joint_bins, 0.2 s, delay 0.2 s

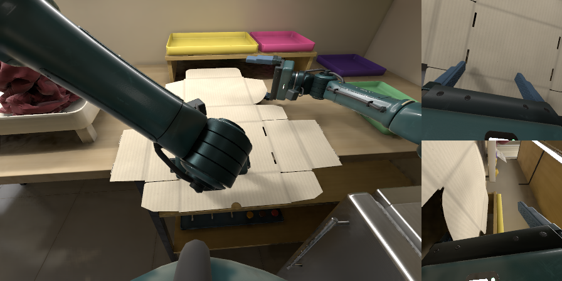R joints 81 41 -88 56 0 49 -21, 676 -169 93, 43 90 -3, -18 12 98, 110. L joints 127 3 -113 124 -103 71 -56, 376 -20 27, 60 1 -80, 1 -100 0, 110. Torso joints 254. Base. Head -4 42. Camera 113 -6 339, 74 -5 -67, -7 -100 0

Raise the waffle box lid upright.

128 128 128 128 128 128 128 255 128 124 124 120 123 127 125 255 128 128 128 128 128 128
